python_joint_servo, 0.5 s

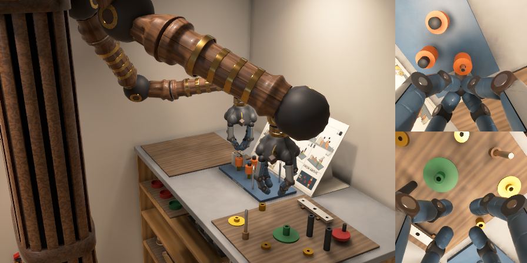R joints 59 69 -114 115 60 -79 -27, 540 -236 161, 0 0 -100, 0 100 0, 40, tips 0 -30 179, 30 0 179, 0 30 179, -30 0 179. L joints 42 35 -72 91 33 -100 50, 668 180 120, 1 1 -100, -96 -27 -1, 9, tips 0 14 177, 14 0 178, -1 -15 177, -15 1 177. Torso joints 604. Base. Camera -222 -1219 826, 42 83 -36, 89 -45 -1
right.servo_j([1.036, 1.209, -1.991, 2.008, 1.055, -1.372, -0.468])
right.gripper.move(0.040)
right.move_thumb(0.000, -0.030, 0.179)
right.move_index(0.030, 0.000, 0.179)
right.move_middle(0.000, 0.030, 0.179)
right.move_ring(-0.030, 0.000, 0.179)
left.servo_j([0.734, 0.613, -1.265, 1.586, 0.579, -1.747, 0.864])
left.gripper.move(0.009)
left.move_thumb(0.000, 0.014, 0.177)
left.move_index(0.014, 0.000, 0.178)
left.move_middle(-0.001, -0.015, 0.177)
left.move_ring(-0.015, 0.001, 0.177)
torso.move(0.604)
base.move(0.000, 0.000, 0.000)

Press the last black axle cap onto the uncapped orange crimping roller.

right.gripper.move(0.039)
right.move_index(0.029, 0.000, 0.179)
right.move_middle(0.000, 0.029, 0.179)
right.move_ring(-0.029, 0.000, 0.179)
left.servo_j([0.729, 0.592, -1.276, 1.586, 0.573, -1.741, 0.858])
left.gripper.move(0.000)
left.move_thumb(0.000, -0.006, 0.165)
left.move_index(-0.016, 0.000, 0.157)
left.move_middle(0.000, 0.014, 0.157)
left.move_ring(0.013, -0.001, 0.157)
